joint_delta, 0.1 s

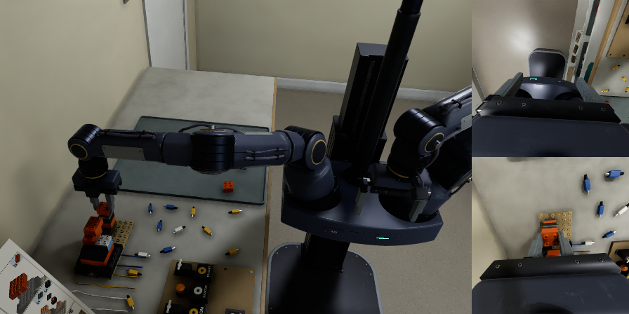R joints 36 54 -83 60 57 82 82, 247 -727 98, 0 0 -100, -2 100 0, 31. L joints -42 20 10 100 -16 77 58, 308 -21 264, 0 0 -100, 0 -100 0, 110. Torso joints 481. Base. Camera 945 -304 906, -77 -7 -64, -12 99 4

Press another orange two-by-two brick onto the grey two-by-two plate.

R501502502503501497498469 B500500500
